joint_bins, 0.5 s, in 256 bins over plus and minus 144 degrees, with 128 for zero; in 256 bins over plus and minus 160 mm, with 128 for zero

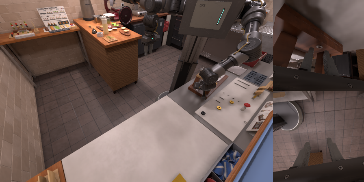R joints 112 53 -112 124 -79 9 96, 432 -350 1182, 0 0 -100, 89 -45 0, 42. L joints 73 -2 -126 59 -70 39 -30, 380 94 916, -66 0 -75, 0 -100 0, 25. Torso joints 935. Base. Camera 1214 -165 1580, -66 -24 -71, -34 94 0

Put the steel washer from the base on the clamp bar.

128 128 128 128 128 128 128 96 127 127 127 126 128 129 127 81 128 128 128 128
